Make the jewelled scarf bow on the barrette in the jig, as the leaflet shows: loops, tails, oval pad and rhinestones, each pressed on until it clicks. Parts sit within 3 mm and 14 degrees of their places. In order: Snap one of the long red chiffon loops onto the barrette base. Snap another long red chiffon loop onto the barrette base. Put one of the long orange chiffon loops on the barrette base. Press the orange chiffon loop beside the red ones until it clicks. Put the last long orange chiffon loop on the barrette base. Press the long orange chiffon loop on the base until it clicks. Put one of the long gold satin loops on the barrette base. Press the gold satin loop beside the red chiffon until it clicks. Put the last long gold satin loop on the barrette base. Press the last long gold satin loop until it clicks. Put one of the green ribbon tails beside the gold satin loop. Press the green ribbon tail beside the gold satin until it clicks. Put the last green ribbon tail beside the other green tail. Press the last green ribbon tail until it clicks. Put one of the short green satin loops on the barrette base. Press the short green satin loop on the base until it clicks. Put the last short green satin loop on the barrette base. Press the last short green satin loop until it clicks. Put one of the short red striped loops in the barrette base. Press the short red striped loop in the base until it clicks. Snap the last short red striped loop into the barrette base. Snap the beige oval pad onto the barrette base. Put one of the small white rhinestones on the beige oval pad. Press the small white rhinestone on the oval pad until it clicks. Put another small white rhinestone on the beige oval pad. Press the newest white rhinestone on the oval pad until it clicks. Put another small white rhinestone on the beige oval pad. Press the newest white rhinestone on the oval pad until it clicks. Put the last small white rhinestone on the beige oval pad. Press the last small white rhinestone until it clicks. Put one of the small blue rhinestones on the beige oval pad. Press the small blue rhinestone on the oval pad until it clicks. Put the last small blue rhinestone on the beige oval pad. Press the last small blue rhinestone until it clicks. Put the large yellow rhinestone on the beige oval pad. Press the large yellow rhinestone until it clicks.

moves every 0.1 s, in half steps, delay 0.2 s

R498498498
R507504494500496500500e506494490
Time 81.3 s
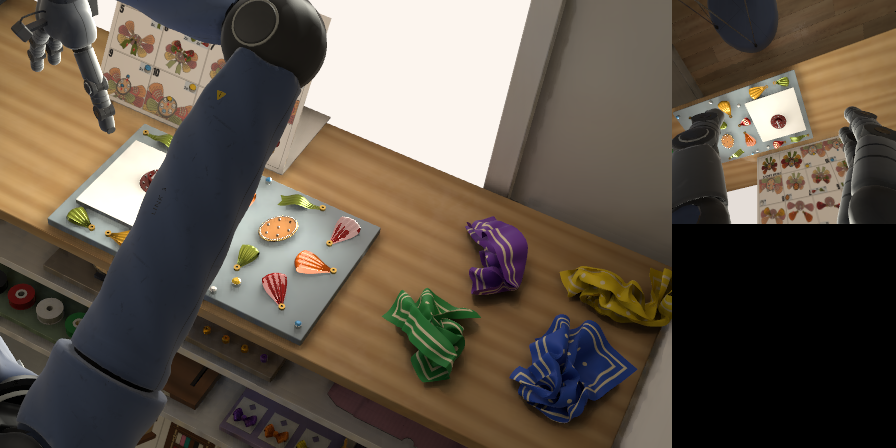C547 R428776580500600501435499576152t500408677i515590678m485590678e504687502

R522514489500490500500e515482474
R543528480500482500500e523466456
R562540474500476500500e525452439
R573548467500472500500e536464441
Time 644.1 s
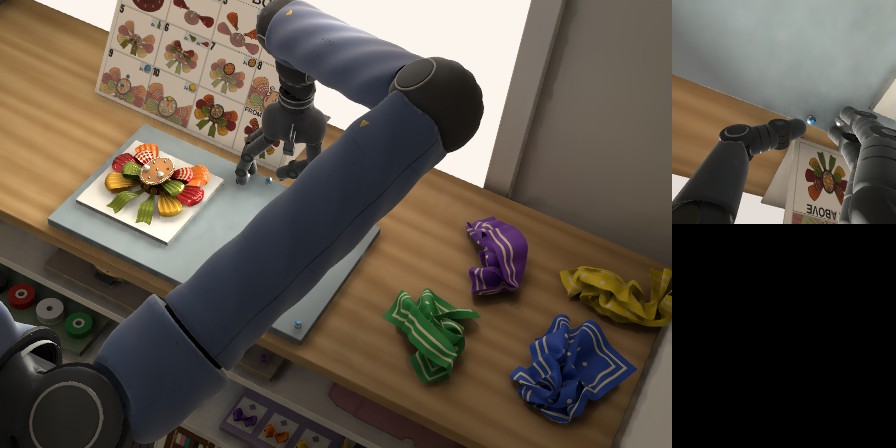C547 R513841604499600500401499515042t500515660i515584678m485576678e553713510

Rm500498500
hold
hold
hold
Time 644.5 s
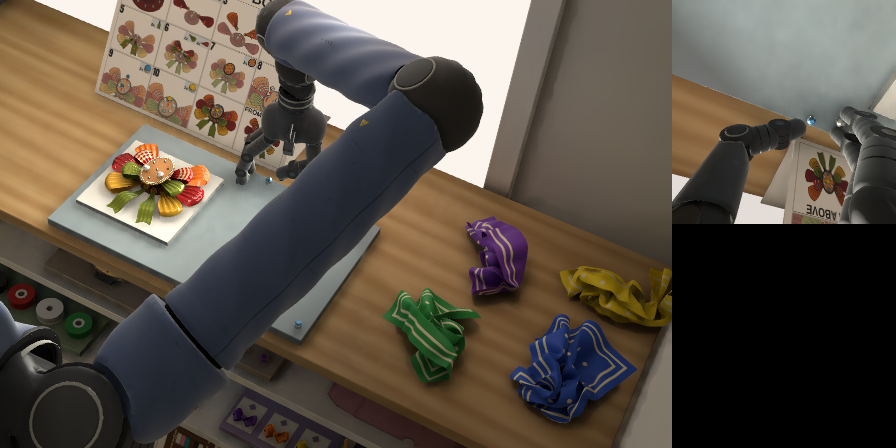C547 R513841604499600500401499515042t500515660i515584678m485576678e553713510

hold
Ri500497500
hold
Ri500497500
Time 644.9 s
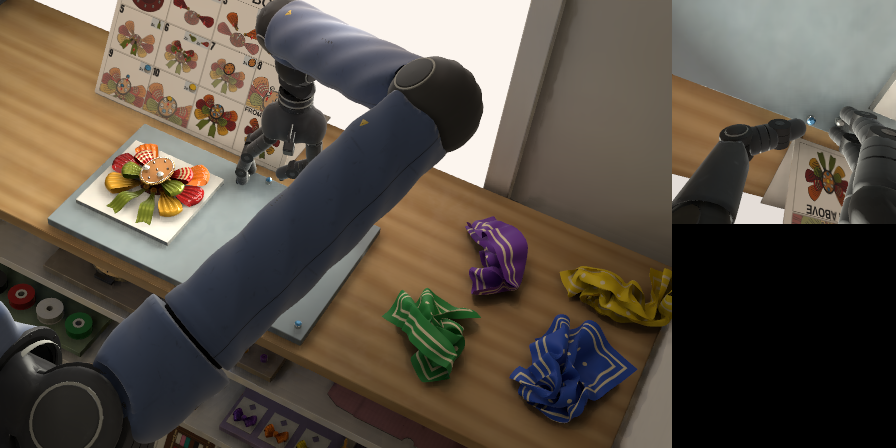C547 R513841604499600500401499515042t500515660i515583678m485575678e553713510

Ri500497500
Ri500496501m500499501
Ri500495501
Ri500494501m500498501
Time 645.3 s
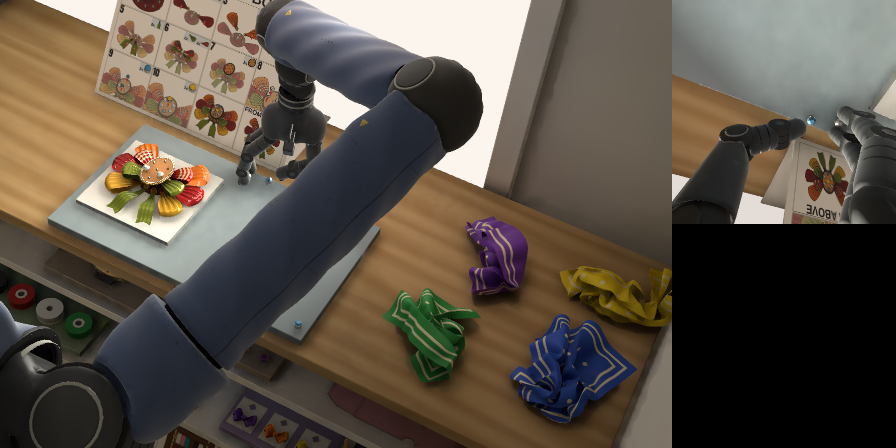C547 R513841604499600500401499515040t500515660i515579678m485575678e553713510

hold
Ri500495501
hold
Ri500498500m500501500
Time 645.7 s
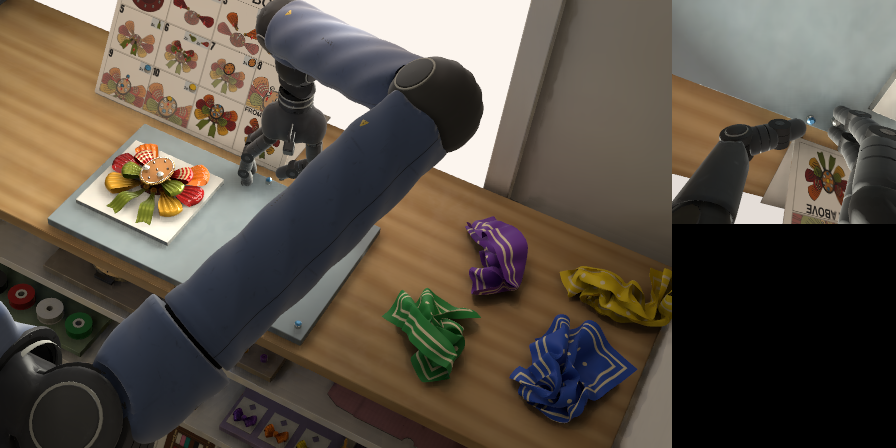C547 R513841604499600500401499515037t500515660i515574679m485574678e553713510

Ri500500499
hold
hold
Ri500502500m500501499
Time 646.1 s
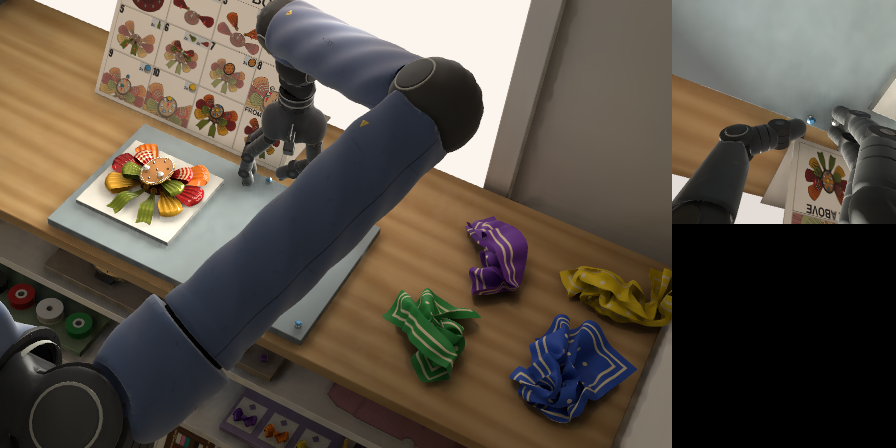C547 R513841604499600500401499515036t500515659i515574678m485574679e553713510

hold
Rm500501499
hold
Ri500499501
